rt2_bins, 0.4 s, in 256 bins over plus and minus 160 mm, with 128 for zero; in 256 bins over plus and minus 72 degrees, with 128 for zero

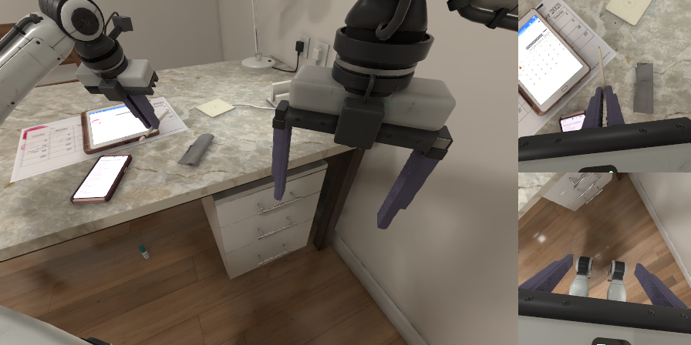R 373 10 138, 0 0 -100, 0 -100 0, 128. L 531 458 84, 36 11 -93, 29 -96 0, 7. Camera 148 29 379, 69 26 -67, 35 -94 0

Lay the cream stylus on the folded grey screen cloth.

0 128 128 128 128 128 128 0 136 63 115 129 127 114 245
